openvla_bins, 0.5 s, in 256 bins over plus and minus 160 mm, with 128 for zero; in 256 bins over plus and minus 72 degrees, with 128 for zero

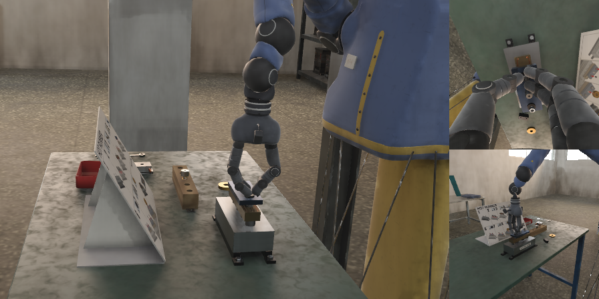R 63 87 1286, -6 96 28, -100 -7 3, 0, tips 0 -13 177, 15 9 178, -15 11 178. Base. Camera 604, 5 -96 -29

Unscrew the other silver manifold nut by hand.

127 128 129 130 100 120 8 128 118 131 128 134 130 128 136 130 128 128 128
